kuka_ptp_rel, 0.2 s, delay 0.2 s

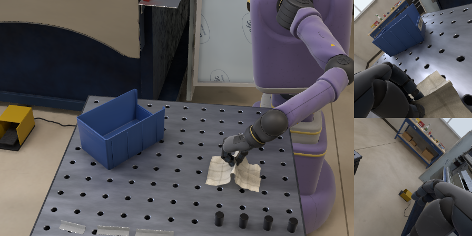R joints 115 4 -67 106 74 -115 95, 412 37 1144, 0 0 -100, 100 0 0, 83, tips 17 -11 104, 26 92 107, 7 92 107. L joints 113 122 -110 76 118 -57 -59, 227 733 856, 2 -2 -100, -100 3 -2, 0, tips 17 -25 105, 26 -38 105, 7 -38 105. Torso joints 276. Camera 217 1809 1815, 13 -79 -60, -98 -18 2

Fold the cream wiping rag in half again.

L: PTP_REL {A1 -4.09, A2 -1.86, A3 7.16, A4 0.23, A5 -2.41, A6 -4.56, A7 4.75}
